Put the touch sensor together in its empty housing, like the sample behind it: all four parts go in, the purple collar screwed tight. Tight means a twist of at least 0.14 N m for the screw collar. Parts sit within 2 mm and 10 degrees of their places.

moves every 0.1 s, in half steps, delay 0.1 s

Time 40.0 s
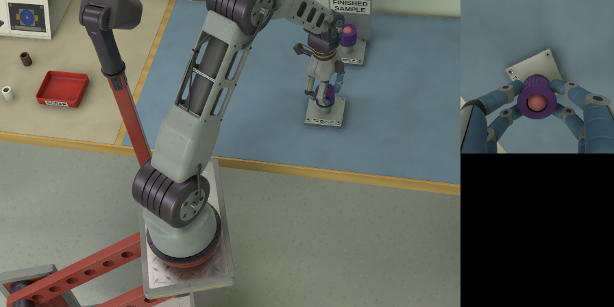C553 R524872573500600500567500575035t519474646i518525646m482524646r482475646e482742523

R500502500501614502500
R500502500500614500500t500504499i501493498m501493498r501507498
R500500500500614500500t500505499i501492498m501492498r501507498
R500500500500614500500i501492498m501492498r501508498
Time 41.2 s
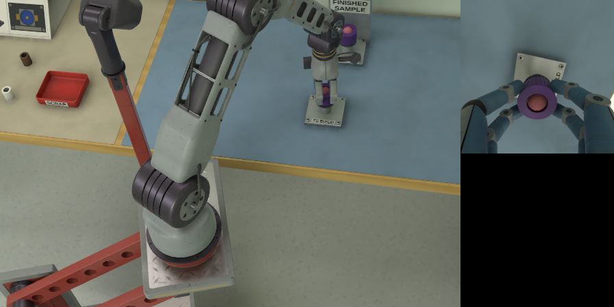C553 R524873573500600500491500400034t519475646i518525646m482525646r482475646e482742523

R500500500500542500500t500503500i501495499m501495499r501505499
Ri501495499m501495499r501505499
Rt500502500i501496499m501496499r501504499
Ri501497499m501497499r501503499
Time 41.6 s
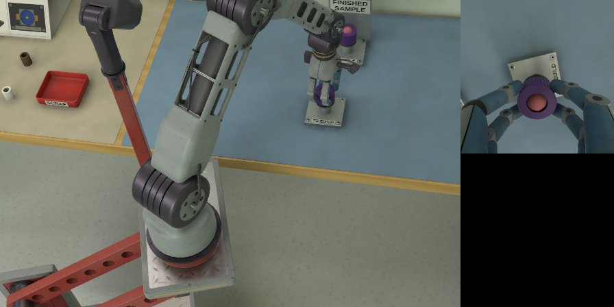C553 R524872573500600500457500409035t518474646i518525646m482525646r482475646e482742523

R502502499t500501500i501499500m501498500r501502500
R502502499500496500500i500499500m500499500r500501500
R500502500500490500500t500499500i500499500m500501500r500500501
R500502500500480500500i500501500r500499500
R500502500500470500500t500499500m500501500
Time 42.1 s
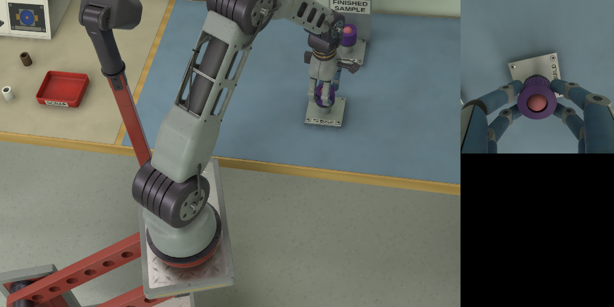C553 R524873573500600500461500408036t518474647i518526646m482526647r482474646e482742523

R500500500500448500500t500499500i500501500m500501500r500499499
R500500500500426500500t500497500i500503500m500503500r500498500
R500500500500404500500t500495500i500505500m500506500r500495500
R500500500500390500500m500505500
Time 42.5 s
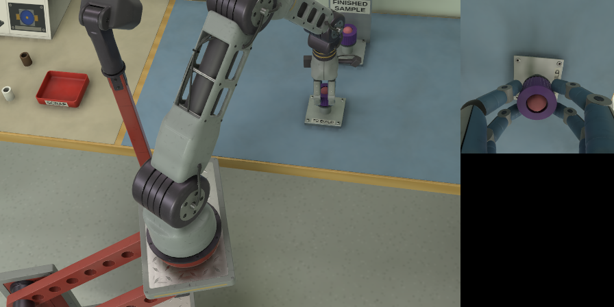C553 R524873573500600500496500400040t518472647i518527646m482527647r482472646e482742523

R500500500500382500500r500497500
R500500500500382500500
R500500500500382500500
R500500500500380500500
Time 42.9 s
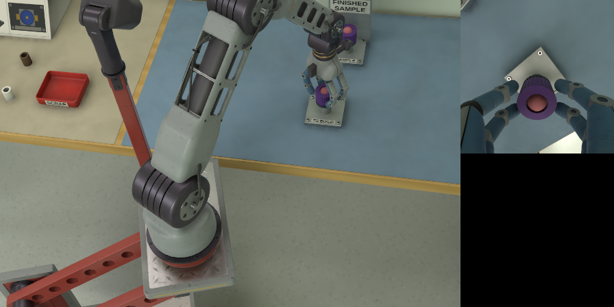C553 R524873573500600500572500430048t518468647i518532646m482532647r482468646e482742523

R500500500500380500500
R500500500500380500500
R500500500500380500500
R500500500501380502500
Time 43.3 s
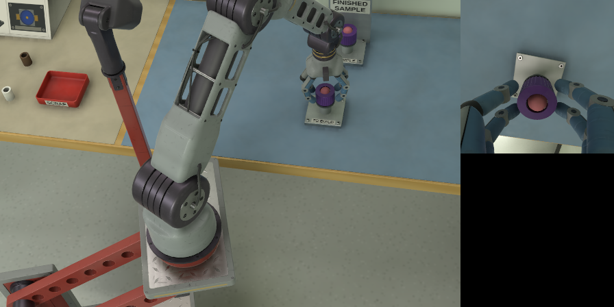C553 R524873573500600500599500511048t518468647i518532646m482532647r482468646e482742523

R500500500501380502500
R500500500500382500500
R500500500500382500500
R500500500500380500500
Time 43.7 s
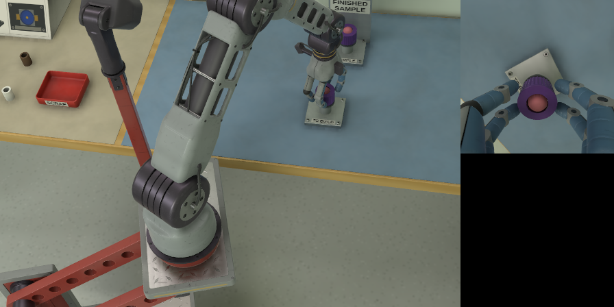C553 R524873573500600500555500583048t518468647i518532646m482532647r482468646e482742523

R500500500500380500500
R500500500500380500500
R500500500500380500500
R500500500500380500500
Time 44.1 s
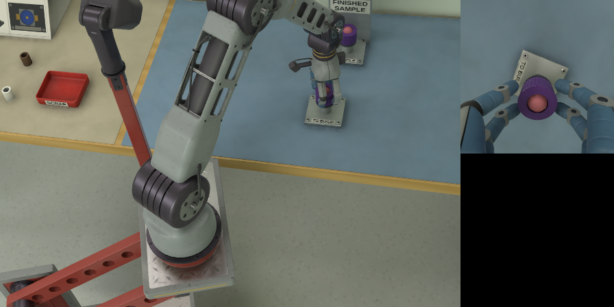C553 R524873573500600500471500596048t518468647i518532646m482532647r482468646e482742523

R500500500500380500500
R500500500500384500500
R500500500500402500500
R500500500500426500500
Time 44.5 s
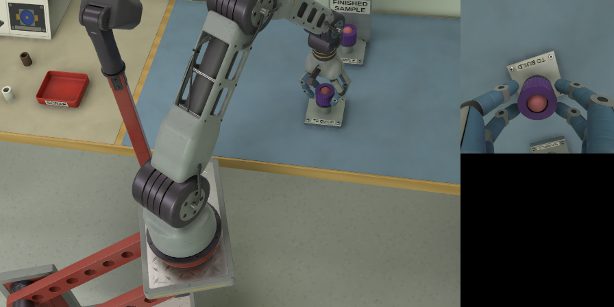C553 R524873573500600500408500540048t518468647i518532646m482532647r482468646e482742523

R500500500500458500500
hold
hold
hold
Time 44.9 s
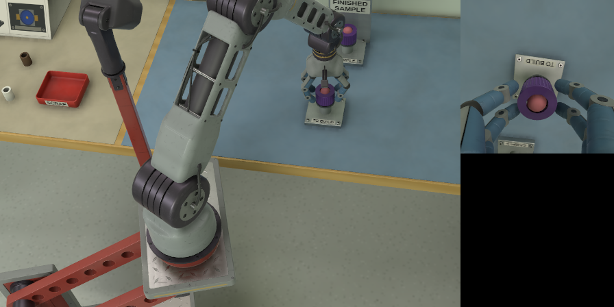C553 R524873573500600500400500505048t518468647i518532646m482532647r482468646e482742523

R500500500500504500500t500504500i500497500m500497500r500503500
R500500500500510500500t500505500i500495500m500495500r500505500
R500500500500516500500t500505500
R501500502500522500500t500501500i500499500m500499500r500501500
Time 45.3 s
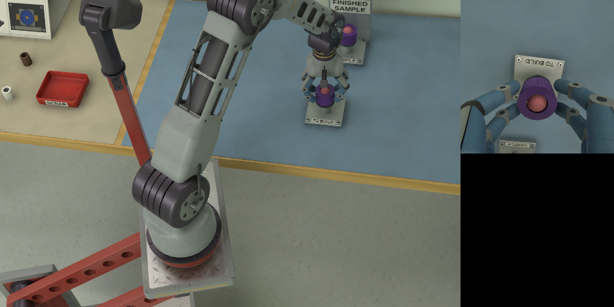C553 R524873573500600500400500509043t518471647i518530647m482530647r482470646e482742523

R500500500500540500500t500507498i500491498m500491498r500508498
R500500500500560500500t500501500i500499500m500499500r500501500
R500500500500584500500t500502500i500497500m500498500r500502500
R500500500500602500500t500505499i500493499m500493499r500507499
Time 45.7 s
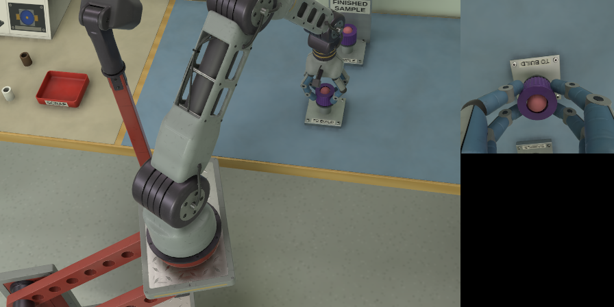C553 R524873573500600500407500537036t519474646i518526646m482526646r482474646e482742523

R500500500500610500500t500509498i500488497m500487497r500512497
R500500500500610500500t500508498i500490497m500489497r500510498
R500500500500610500500t500505498i500493498m500493498r500506498
R500500500500612500500t500503499i500496499m500496499r500504499
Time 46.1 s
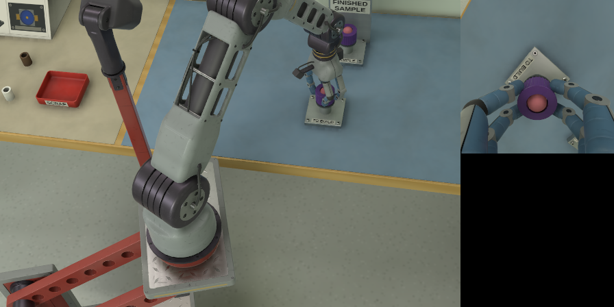C553 R524873573500600500459500591033t519475646i518525646m482525646r482475646e482742523

R500500500500612500500t500502499i500498499m500498499r500502499
R500500500500610500500t500501500i500499500m500499500r500501500
R500500500500610500500
R500500500500612500500i500497499m500497499
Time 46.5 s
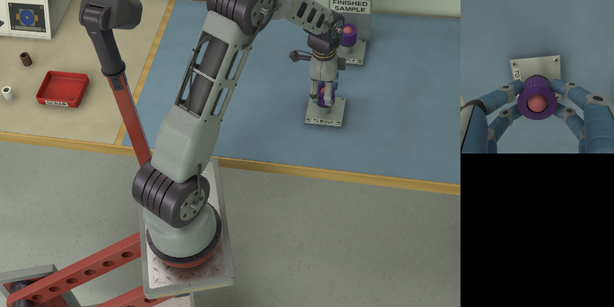C553 R524873573500600500538500592035t519474646i518526646m482526646r482474646e482742523

R500500500500612500500t500502499r500503499
R500500500500612500500r500502499
R500500500500610500500i500498500m500498500
R500500500500610500500t500504499i500495499m500495499r500505499
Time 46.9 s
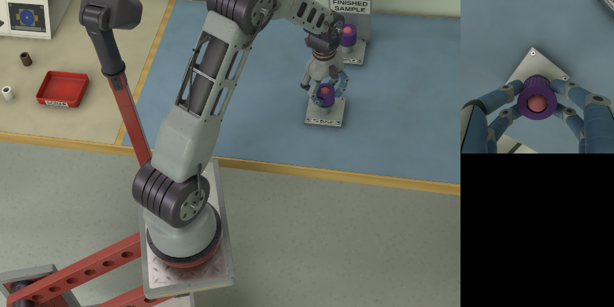C553 R524873573500600500594500535035t519474646i518525646m482526646r482474646e482742523

R500500500500612500500t500506499i500492498m500492498r500508498
R500500500500612500500m500491498r500509498
R500500500500610500500m500492498r500507499
R500500500500610500500t499504499i500494499m500494499r500505499
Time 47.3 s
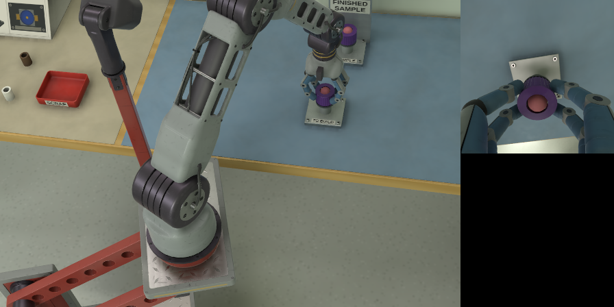C553 R524873573500600500590500456034t519475646i518525646m482525646r482475646e482742523

R500500500500612500500t499502499i500496499m500497499r500503499
R500500500500612500500t500501500i500498500m500498500r500502500
R500500500500612500500t500501500i500499500m500499500r500501500
R500500500500608500500i500498500m500498500r500502500
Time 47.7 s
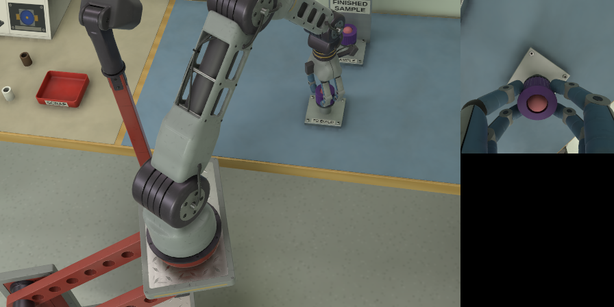C553 R524873573500600500530500405035t518474646i518525646m482526646r482475646e482742523

R500500500500594500500i500498499m500497499
R500500500500572500500m500498499r500502499
R500500500500542500500i500499500r500501500
hold
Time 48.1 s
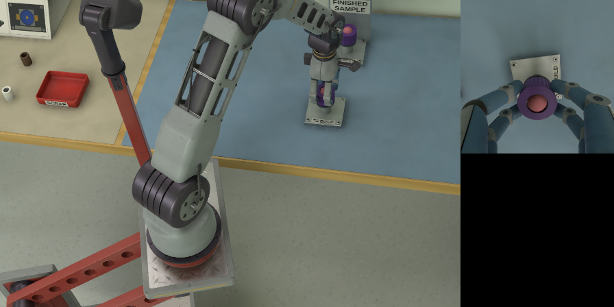C553 R524873573500600500463500407036t519474647i518526646m482526646r482474646e482742523

Rt500502499i500497499m500497499r500502499
Rr500503499
Rm500498500r500502500
R500500500500496500500t500501500i500499500m500499500r500501500
R500500500500490500500t500499500i500501500m500501500r500499500
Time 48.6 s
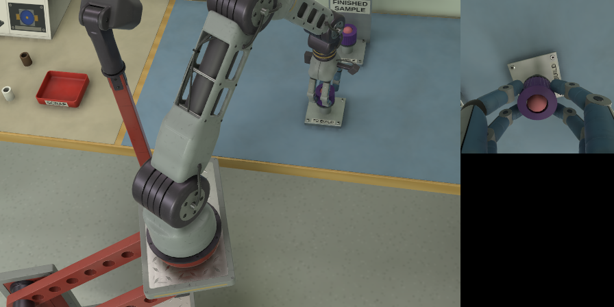C553 R524873573500600500457500410035t519474646i518525646m482526646r482474646e482742523

R500500500500480500500r500499500
R500500500500468500500t500498500i500501500m500502500r500499500
R500500500500448500500i500502500r500499500
R500500500500428500500t500497500i500503500m500503500r500497500
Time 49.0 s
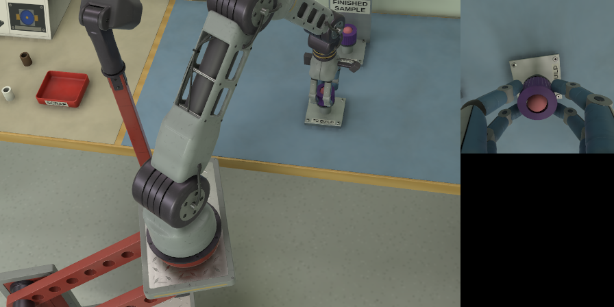C553 R524873573500600500470500405038t519473646i518527646m482527646r482473646e482742523

R500500500500406500500t500496500i500504500m500504500r500496500
R500500500500390500500t500496500
R500500500500382500500
R500500500500380500500
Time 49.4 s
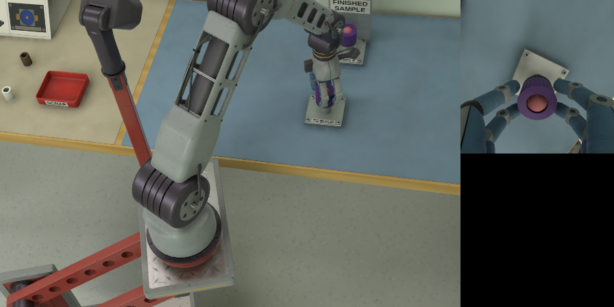C553 R524873573500600500535500406046t519469646i518531646m482531646r482469646e482742523

R500500500500380500500i500501500r500499500
R500500500500380500500
R500500500500380500500
R500500500500380500500
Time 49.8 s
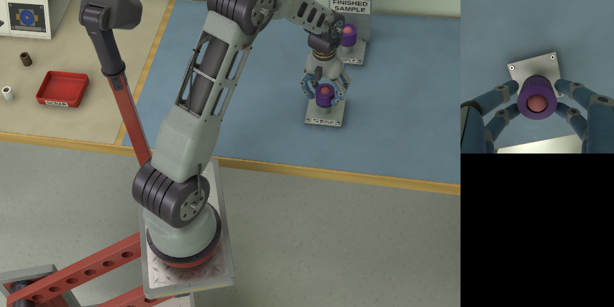C553 R524873573500600500594500467048t519468646i518532646m482532646r482468646e482742523

R500500500500380500500
R500500500500380500500
R500500500501382502500
R500500500501382502500
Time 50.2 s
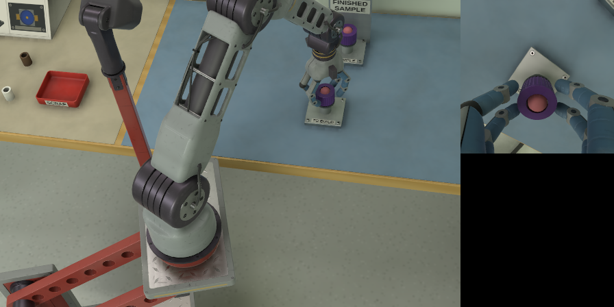C553 R524873573500600500586500552048t519468646i518532646m482532646r482468646e482742523

R500500500500380500500
R500500500500380500500
R500500500500380500500
R500500500500380500500
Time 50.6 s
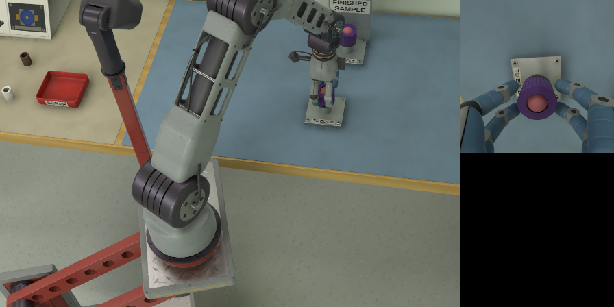C553 R524873573500600500515500599048t519468646i518532646m482532646r482468646e482742523

R500500500500380500500
R500500500500382500500
R500500500500382500500
R500500500500384500500
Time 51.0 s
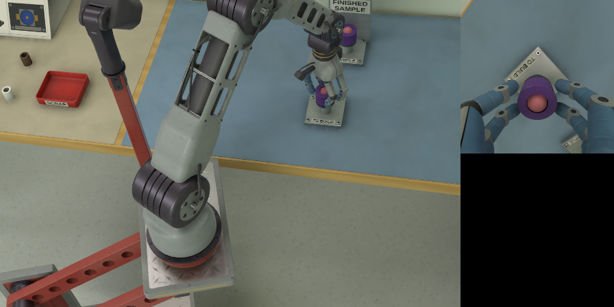C553 R524873573500600500434500575048t519468646i518532646m482532646r482468646e482742523

R500500500500400500500
R500500500500424500500
R500500500500458500500
hold
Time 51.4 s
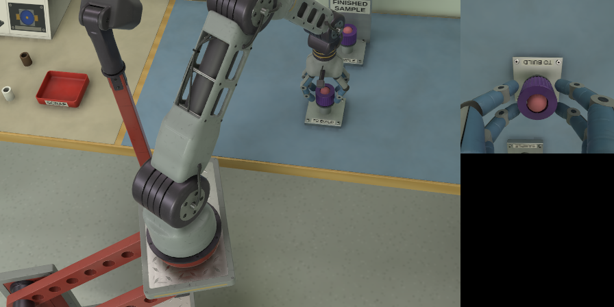C553 R524873573500600500401500512048t519468646i518532646m482532646r482468646e482742523

hold
hold
R500500500500504500500t500503500i500497500m500497500r500503500
R500500500500510500500t500504500i500496500m500496500r500505500
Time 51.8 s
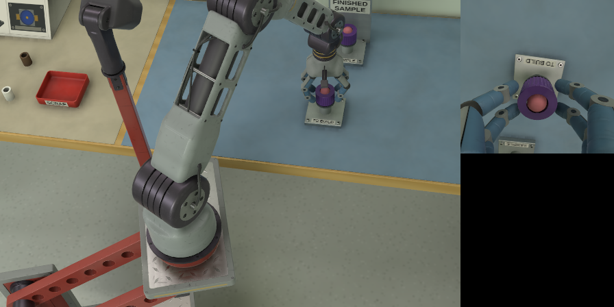C553 R524873573500600500400500506048t519468646i518532646m482532646r482468646e482742523

R500500500500516500500t500504500i500496500m500496500
R500500500500522500500t499500500i500499500m500499500r500501500
R500500500500540500500t500507499i500489498m500489498r500510498
R500500500500562500500t500501500i500499500m500499500r500501500
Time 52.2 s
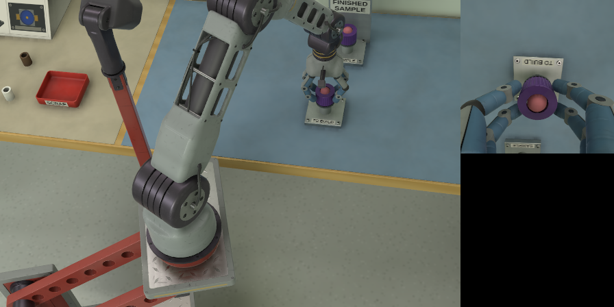C553 R524873573500600500401500517041t518472646i518528646m482528646r482472646e482742523

R500500500500588500500t500502500i500497500m500497500r500503500
R500500500500608500500t500506499i500490498m500490498r500510498
R500500500500620500500t500511497i500484495m500484495r500517495
R500500500500622500500t500509498i500486496m500486496r500514496
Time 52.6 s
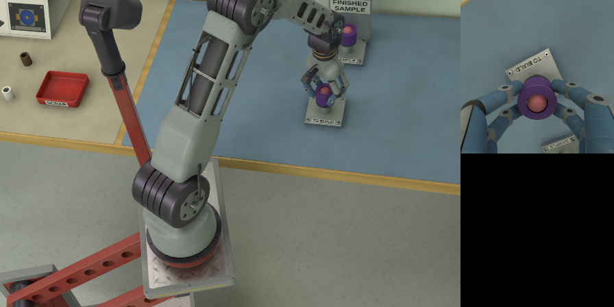C553 R524873573500600500429500570035t518474646i518525646m482525646r482475646e482742523

R500500500500622500500t500505498i500491497m500491497r500510497
R500500500500622500500t500502499i500494498m500495498r500506498
R500500500500622500500t500501499i500497499m500497499r500504499
R500500500500622500500t500501500i500498500m500498500r500503499
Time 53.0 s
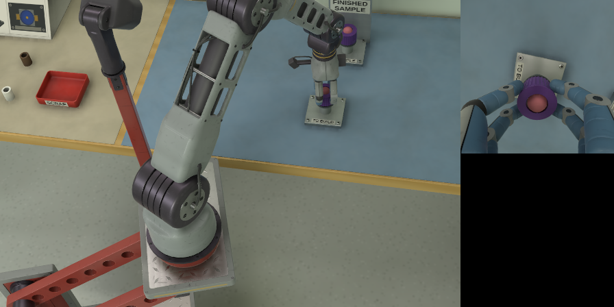C553 R524873573500600500510500599034t519475646i518525646m482524646r482475646e482742523

R500500500500622500500t500504499i500494499m500494499r500507498
R500500500500622500500t500506498i500490497m500490497r500511497
R500500500500622500500
R500500500500622500500t500505499i500491498m500491498r500510498
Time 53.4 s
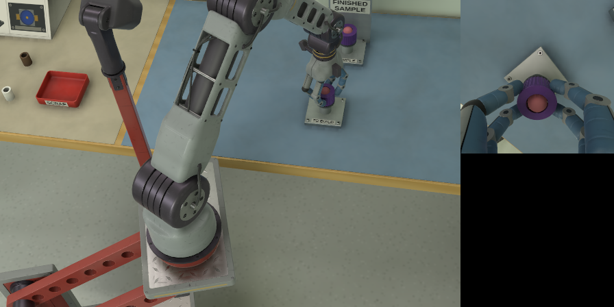C553 R524873573500600500584500554034t519475646i518525646m482525646r482475646e482742523

R500500500500622500500i500492498m500492498
R500500500500622500500
R500500500500622500500r500509498
R500500500500624500500t499504499i500493499m500494499r500508498
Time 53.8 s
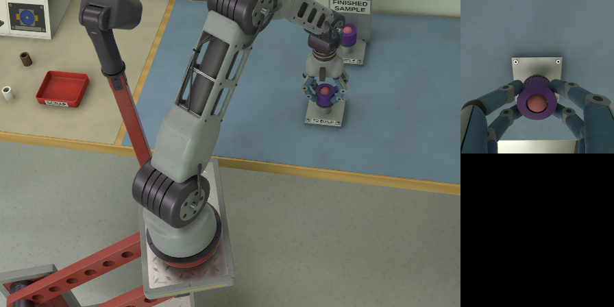C553 R524873573500600500595500469034t519475646i518525646m482524646r482475646e482742523

R500500500499624498500t499503499i500494499r500507498
R500500500499622498500t500502499i500495499m500495499r500506498
R500500500500622500500
R500500500500618500500
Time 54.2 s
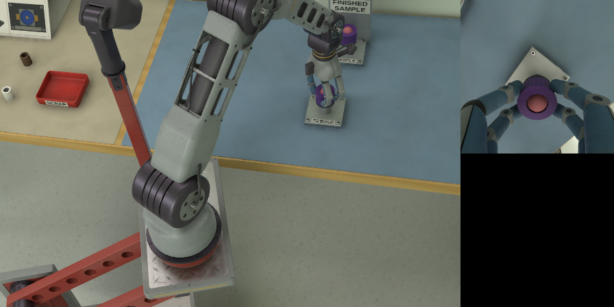C553 R524873573500600500534500406035t518474646i518525646m482525646r482475646e482742523

R500500500500600500500t500505499i500493498m500492498r500509498
R500500500500576500500i500491497m500491497r500510497
R502500499500542500500t500506499
Rt500505499
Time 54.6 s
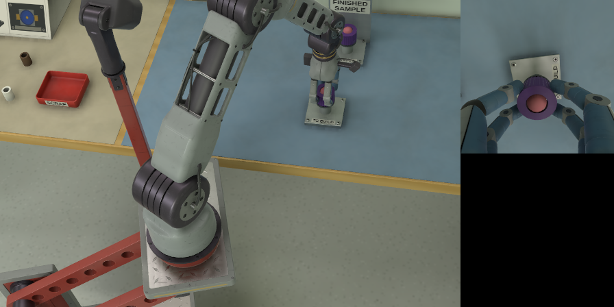C553 R524873573500600500463500407034t519475646i518525646m482524646r482475646e482742523

R500500500500502500500i501493498m501493498r501509498
Rt499504499r501508498
Rt499503499i501494498m501494498
Rt500502500i500495499m500496499r500505499
